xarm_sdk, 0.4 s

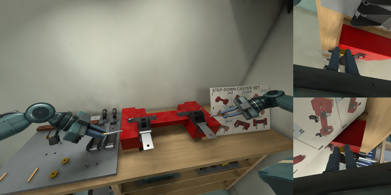R 408 -561 155, 38 67 -64, -90 10 -43, 14. L 435 85 175, -1 -70 -71, 100 -1 0, 14. Base. Head -15 31. Camera 116 -24 525, 83 -23 -52, -27 -96 0
right.set_servo_cartesian([408.4, -560.7, 155.4, -145.8, 39.8, -72.7])
right.set_gripper_position(105)
left.set_servo_cartesian([434.6, 85.5, 174.9, -179.7, 44.5, 89.6])
left.set_gripper_position(106)
base.move(0.0, 0.0, 0.0)
head.move(-15.4, 31.0)

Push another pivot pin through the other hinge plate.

right.set_servo_cartesian([386.9, -534.3, 152.7, -175.5, 45.2, -92.0])
right.set_gripper_position(4)
left.set_servo_cartesian([431.4, 32.5, 155.0, -179.5, 44.5, 85.8])
left.set_gripper_position(4)
base.move(0.0, -0.2, 0.0)
